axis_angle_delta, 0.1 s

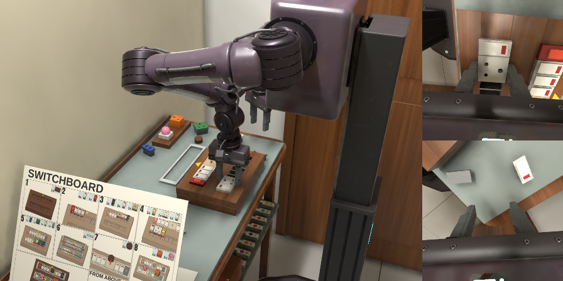R 255 -272 115, 0 0 -100, 86 -52 0, 53. L 248 26 83, 0 0 -100, 100 1 0, 44. Base. Camera -170 1081 935, 35 -77 -53, -91 -40 -1

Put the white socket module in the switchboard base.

right position: 0.1 0.0 0.0
left position: -0.1 0.0 -1.4; rotation: -0.05 0.99 0.13 0.4; gripper: 3.5
base: 0.0 0.0 0.0
